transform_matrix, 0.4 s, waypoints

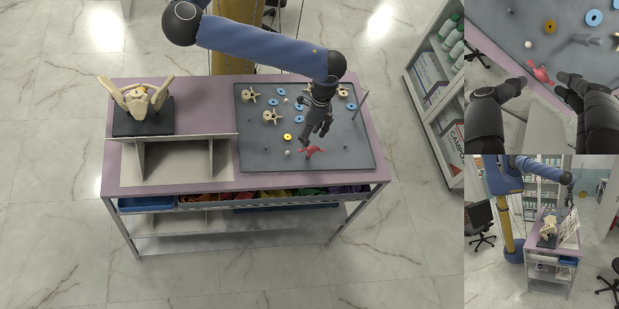R 709 -429 1014, 14 -1 -99, -8 100 -2, 52, tips 0 -38 177, 15 37 178, -15 36 178. Base. Camera 1033 -1204 2159, -34 38 -86, 66 75 6
matrix: -0.988 -0.075 0.138 0.709 -0.077 0.997 -0.007 -0.429 -0.137 -0.017 -0.990 1.014; gripper: 0.052; thumb: 0.000 -0.038 0.177; index: 0.015 0.037 0.178; middle: -0.015 0.036 0.178
base: 0.000 0.000 0.000

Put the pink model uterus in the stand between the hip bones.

matrix: -0.988 -0.075 0.138 0.716 -0.077 0.997 -0.007 -0.428 -0.137 -0.017 -0.990 0.959; middle: -0.015 0.037 0.178
